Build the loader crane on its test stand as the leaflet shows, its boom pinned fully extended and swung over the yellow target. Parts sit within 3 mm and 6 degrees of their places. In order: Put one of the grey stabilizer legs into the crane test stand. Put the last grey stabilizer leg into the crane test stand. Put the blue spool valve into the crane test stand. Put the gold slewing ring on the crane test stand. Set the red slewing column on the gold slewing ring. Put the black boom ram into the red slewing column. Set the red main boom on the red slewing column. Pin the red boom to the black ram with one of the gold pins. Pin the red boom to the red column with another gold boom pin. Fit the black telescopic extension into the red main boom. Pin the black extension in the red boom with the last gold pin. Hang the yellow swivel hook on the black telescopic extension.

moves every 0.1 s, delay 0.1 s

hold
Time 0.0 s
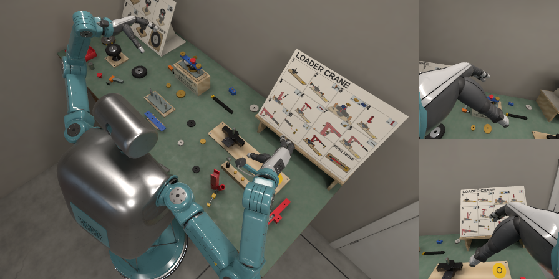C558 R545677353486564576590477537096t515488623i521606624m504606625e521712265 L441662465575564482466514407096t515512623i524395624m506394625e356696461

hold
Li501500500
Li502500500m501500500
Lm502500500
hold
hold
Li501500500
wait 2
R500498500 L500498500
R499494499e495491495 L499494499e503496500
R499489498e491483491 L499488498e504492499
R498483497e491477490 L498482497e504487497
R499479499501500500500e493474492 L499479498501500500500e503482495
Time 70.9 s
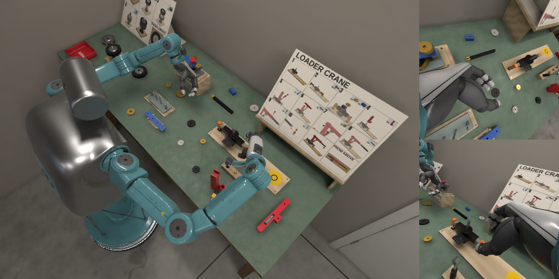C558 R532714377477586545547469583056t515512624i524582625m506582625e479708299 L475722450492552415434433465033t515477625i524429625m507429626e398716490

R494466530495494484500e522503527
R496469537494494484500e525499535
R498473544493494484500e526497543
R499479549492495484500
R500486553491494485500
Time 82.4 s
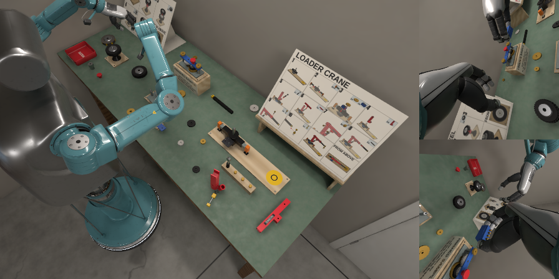C558 R442688484535588532432500574037t515519625i524571626m507571626e464672391 L405687518511596527401514492033t515477625i524429625m507429626e313677499

Ri500499500
Rt501506499i500498499 L500498500
Rt501507499m500497499
B500499500
Rt500509499i500496500m499496499 B500494500
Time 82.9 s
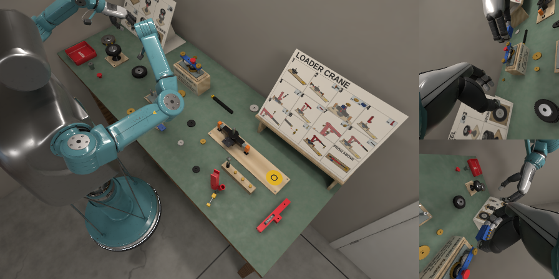C558 R442688484535588532432500574037t515519624i524571625m507571625e464672391 L405687518511596527401514492033t515477625i524429625m507429626e313678499

Rt500511499i500495500m499495499 B500486500
R502499498500500501500 B500476500
R502499498t500508499i499496499 B500468500
Rt500506499i499497499m500496499 B500460500
Rt500505499m500497499 B500453500
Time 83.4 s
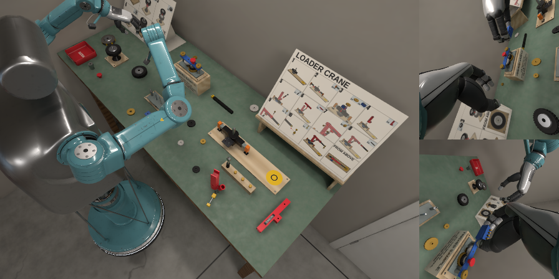C558 R448688477534588532432500574036t515520625i524571626m506571626e471672384 L411687511511596527401514492033t515477625i524429625m507429626e319677492

Rt500505499i500498499 B499447500
Rt500504499 B499441500
B500437500
Rt501506499 B500434501
Rt501509499i500497500m500496499 B500432501
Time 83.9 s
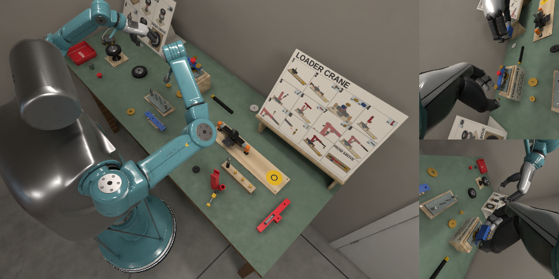C558 R471688452534588532432500574037t515519624i524571625m506571626e491672362 L434687486511596527401514492033t515477625i524429625m507429626e339677470

Rt501511499i500496500m500495499 B500431500
Rt500511498 B500432500
Rt500508499 B499433500
Rt500506499i499497499m500496499 B499435500
Rt500504499m500497499 B500439500
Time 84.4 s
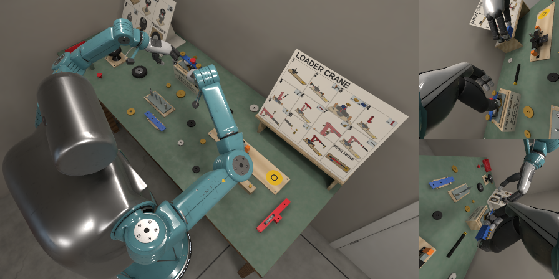C558 R496688424534588532432500574036t515520624i524571626m506571626e516672334 L459687458511596527401514492033t515477625i524429625m507429626e364677442

B500444500
Ri500498500 B500450500
Rt500506499 B500457500
Rt500509499i500497500m500496499 B500464500
B500472500
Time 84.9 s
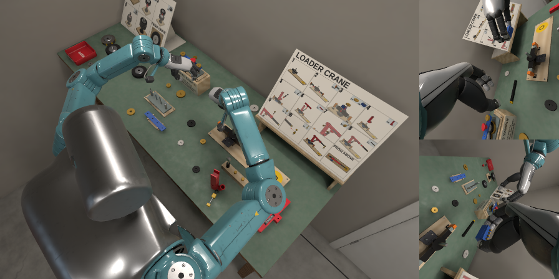C558 R515688403534588532432500573037t515519624i524571626m506571626e536672312 L478687437511596527401514492033t515477625i524429625m507429626e384677420

Rt500507499 B500480500
Rt500505499m500497499 B500489500
Ri500497499
Ri500498499
Rt500505499
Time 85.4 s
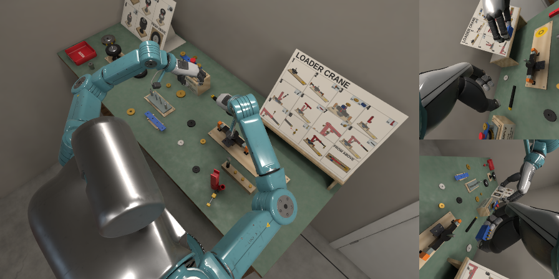C558 R520688398534588532432500573037t515519624i524571626m507571626e543672305 L483687432511596527401514492033t515477625i524429625m507429626e391677413

Rt500506499
Rt500509499i499496500m500496499
Rt500511498i499495499m500495498
hold
Rt501509499
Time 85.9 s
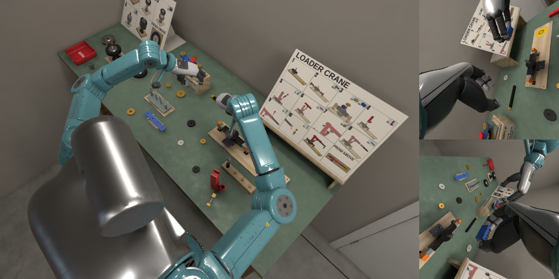C558 R520688398534588532432500574036t515520624i524571625m507571625e542672305 L483687432511596527401514492033t515477625i524429625m507429626e391677413

Ri500496500
hold
R500502500i500497500m499496499
R499514501t500507499m499497499
R499529501t500505499i499498499
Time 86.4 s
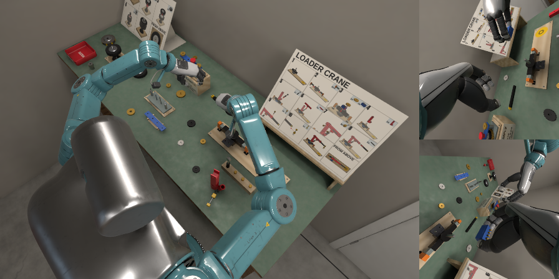C558 R520689398534588532432500574036t515520624i524571626m506571625e542672305 L483687432511596527401514492033t515477625i524429625m507429626e391677413

R499543502
R499551502
R498554502t500507499
R498554502t500510498i500496499m500496499
R498554502t500512498i500495499m500495499
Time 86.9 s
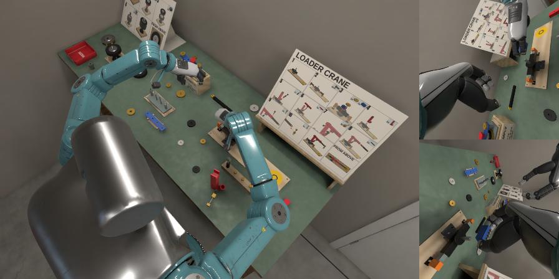C558 R519713399534588532432500574036t515519624i523571625m506571625e541685302 L483687432511596527401514492033t515477625i524429625m507429626e391677413

R498552502
R498543502t500513498i500494499m500494498
R498531501t501513498m500493498
R499517500i499493499
R500507500t500508499i499496500m500495499
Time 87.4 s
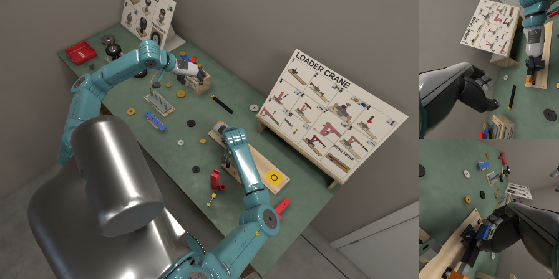C558 R518735400534588532432500574035t515521624i524571625m506571625e536696300 L483687432511596527401514492033t515477625i524429625m507429626e391677413

Rt500507499i499497500m500496499
R500500500t500506499m500497499
Rt500505499i500498499
R500500500
Rt500504500m500497500
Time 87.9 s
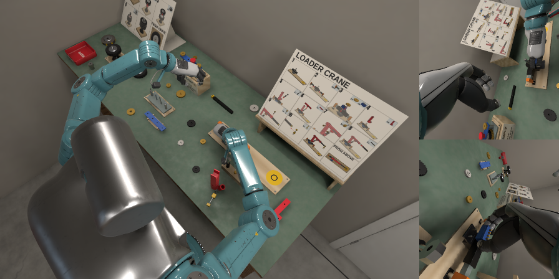C558 R518736400534588532432500573036t515520624i524571626m506571625e536697299 L483687432511596527401514492033t515477625i524429625m507429626e391677413

R500504500t501507499m500497499
R499512500501499501500t501510499i500496500m500495499
R499516500502498502500m500496499
R500513500t500508499
R500508500t500506499i499497499
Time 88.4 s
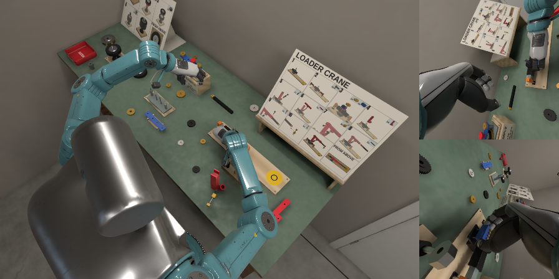C558 R518740400532588534431498572036t515520624i524571626m507571626e535699299 L483687432511596527401514492033t515477625i524429625m507429626e391677413

R500506500t500505499i499498499m500497499
R500505500
Rt500504499i500498500
Rt500505499
Rt501506499i500497500
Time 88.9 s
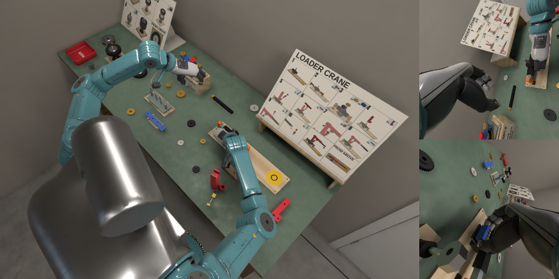C558 R518743400532588534431497572037t515520624i524571625m507571626e534700298 L483687432511596527401514492033t515477625i524429625m507429626e391677413

Rt501507499m499496499
hold
Rt500506499
Rm500497499
R500502500t500505499
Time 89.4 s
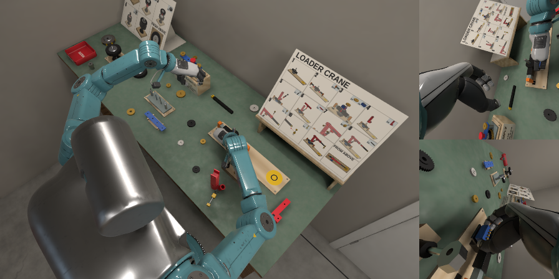C558 R518743400532588534431497572036t515520624i524571626m506571626e534700298 L483687432511596527401514492033t515477625i524429625m507429626e391677413

R500503500
R500505500
R500504500t500506499m500496499
R500503500t500507499i499496499
Rt500508499
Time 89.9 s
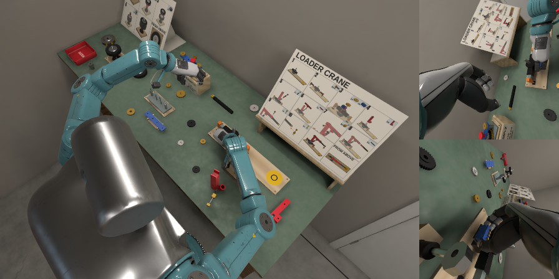C558 R518744400532588534431497572036t515520624i524571626m506571626e534700298 L483687432511596527401514492033t515477625i524429625m507429626e391677413

Rt501508499
Rt501510499i500496499m500495499
Rt501511498i500495499m500494498
Rt501512498
Rt501511498
Rt501506499i500497499m500497499
Rt500501500i500499500m500499500
Rt500499500i500501500m500501500
Rt500498500i500502500m500502500
Rt500498500i500503500m500502500
R500500501501500500500t500497500i500503500m500503500
R500500501t500493500i500508500m500509500
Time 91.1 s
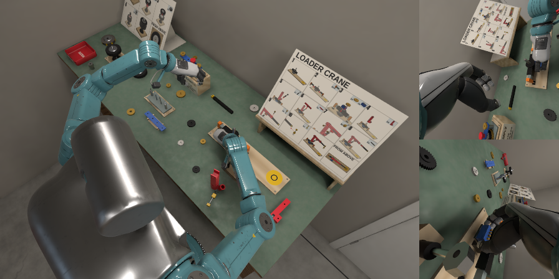C558 R518745400532588534431497572040t514518624i524573625m506573626e534701298 L483687432511596527401514492033t515477625i524429625m507429626e391677413

Ri500508500m500509500
Rt501496500
hold
hold
hold
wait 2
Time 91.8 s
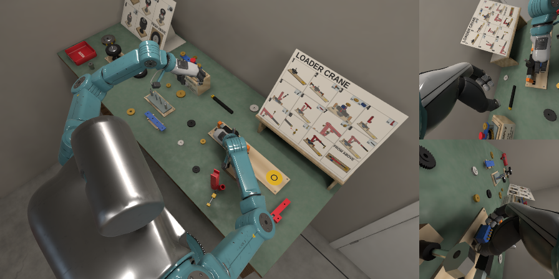C558 R518745401532588535431497572056t515511624i524582625m506582626e534701298 L483687432511596527401514492033t515477625i524429625m507429626e391677413

Lt500501500i500499501
Lt500507501i499491502m499506497
Lt500519502i496479502m498519480
Lt500529500i494473500m499527461
Lt500527497i494476497m500519455
Li494486496m501508470
Lt500508498i497494498m501502489
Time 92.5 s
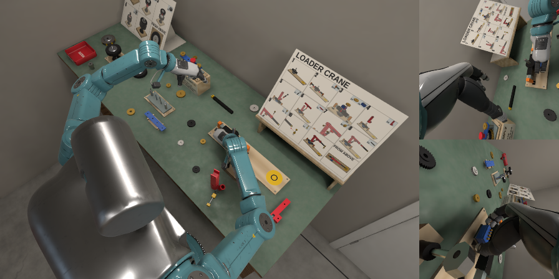C558 R518745401532588535431497572056t515511624i524582625m506582626e534701298 L483687432511596527401514492065t515507624i518398625m506456582e391677413

Lm501500496
hold
Lm500499498
R498495498 L494503503498500501500
R495484493 L482510508494501503500
R493473489 L470517513491502504500t500490501i499505501
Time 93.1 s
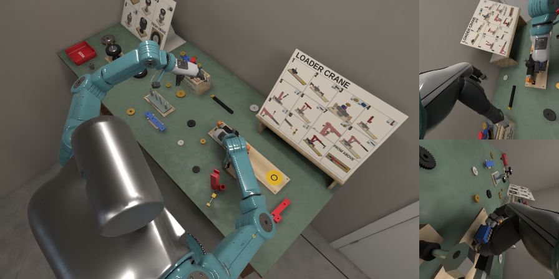C558 R518744400532588535431497572056t515511624i524582625m506582626e534701298 L482687432511596526401513491071t515512623i516395624m506456574e390677413

R493469485499500501500 L462522517488503504500t500485501i499510501
R504470481499501504500e519490487 L458525519486504503500t500485499i500512501
R522474474498503509500 L457528519485505503500t500488494i500513495
R536477468497505512500 L457529518486505502500t500488487i500513489
R541479464497506513500 L458530517487505500500t501490485i501512483
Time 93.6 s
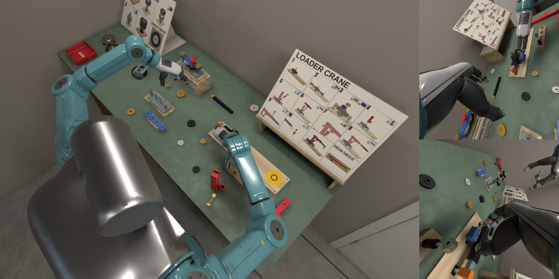C558 R519730391528590533433494574056t515511624i524582625m506582626e542697291 L463699440506600504400506496047t515495622i515409625m506456574e376674409

R541480462498506513500 L458532517487505499500t501490497i501508498m500500499
R539481461498506512500 L458533515488505499500t500501499i500499499m499500500
R539482460498506512500 L459533513491504499500t499500498i500501498m500500501
R538483459498506511500 L459534511493503499500t500490494i501512493m500500498
R537483457499507511500 L459535510494501500500t501478492i503522490m501500497
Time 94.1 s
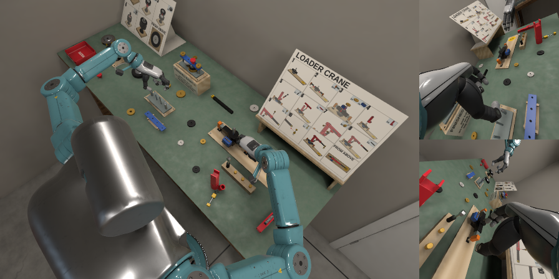C558 R539719371511595528443483581056t515511624i524582625m506582626e554695271 L441716447507598482400508503032t516485612i516420613m506456574e369673405

R535484457500507510500 L459535509496499501500t500501498i500498498m500500501
R535484457501506509500 L459535506499497501500t500506499i499494499m500500502
R534483456502506508500 L458534505501495502500t500513501i498486501
R534482456502507507500 L458533503503494504500
R534482457503507507500 L459533502504492505500
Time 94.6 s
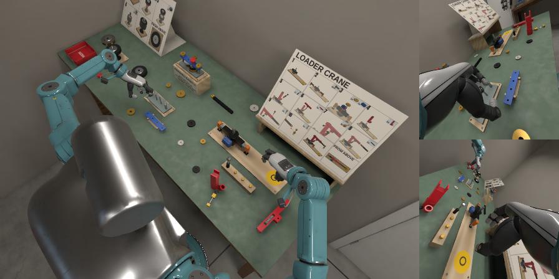C558 R557710349498596529457473586056t515511624i524582625m506582626e558691249 L419734451508597477400508499025t516481607i516425608m506456574e365674402

R535481458504506507500 L463530501505492506500i500499500
R536479460505506507500e498486467 L471523501505493505500
R533480465504505506500 L481514500504495504500
R526484473503504504500 L491507500
R517490483502503503500 L497503500501499501500
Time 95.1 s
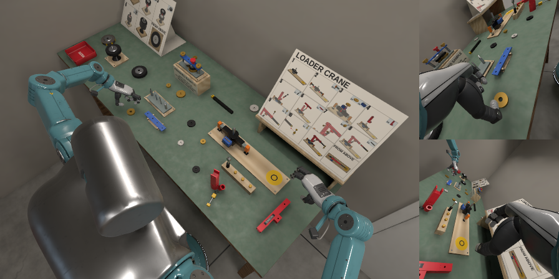C558 R574700328490592537471462588056t515511624i524582625m506582626e557685230 L402747452503599485401501487030t516484607i516421608m506456574e361664401

R508495492
R503498497
R501500500500500500500
R500500500
hold
